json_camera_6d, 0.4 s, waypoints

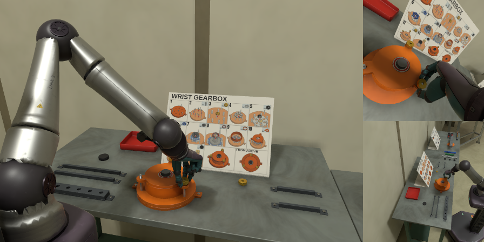R 8 185 900, 2 93 36, 48 -33 82, 28, tips 14 25 124, 24 67 125, 6 67 125, -10 40 61, -21 40 55. Base. Camera 586, -1 -93 -36
{"arm": {"position": [0.008, 0.185, 0.900], "rotation": [-0.879, -0.156, 0.451, 0.476, -0.327, 0.816], "gripper": 0.028, "thumb": [0.014, 0.025, 0.124], "index": [0.024, 0.067, 0.125], "middle": [0.006, 0.067, 0.125], "ring": [-0.010, 0.040, 0.061], "little": [-0.021, 0.040, 0.055]}, "base": [0.000, 0.000, 0.000]}

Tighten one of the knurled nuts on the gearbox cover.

{"arm": {"position": [0.007, 0.185, 0.901], "rotation": [-1.000, 0.027, -0.008, -0.018, -0.362, 0.932], "gripper": 0.030, "thumb": [0.014, 0.024, 0.124], "index": [0.024, 0.069, 0.125], "middle": [0.006, 0.069, 0.125], "ring": [-0.010, 0.040, 0.063], "little": [-0.021, 0.040, 0.057]}, "base": [0.000, 0.000, 0.000]}
